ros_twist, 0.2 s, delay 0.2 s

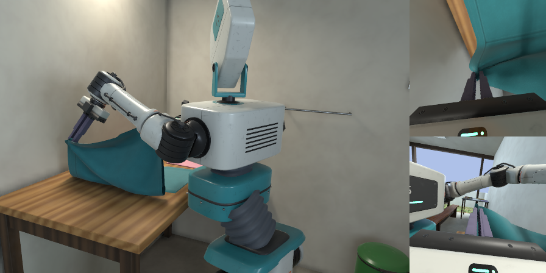R 310 95 1062, -36 93 8, 93 36 0, 5. L 652 247 979, 25 50 -83, -91 -18 -38, 11. Base. Camera -545 769 1290, 66 -71 -23, -73 -69 4

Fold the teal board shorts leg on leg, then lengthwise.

right_twist: {linear: {x: 0.026, y: -0.066, z: -0.062}, angular: {x: 0.00, y: 0.00, z: 0.00}}
right_gripper: {position: 0.000}
left_twist: {linear: {x: 0.015, y: -0.046, z: -0.029}, angular: {x: -0.15, y: -0.23, z: 0.40}}
left_gripper: {position: 0.006}
cmd_vel: {linear: {x: 0.000, y: 0.000}, angular: {z: 0.00}}
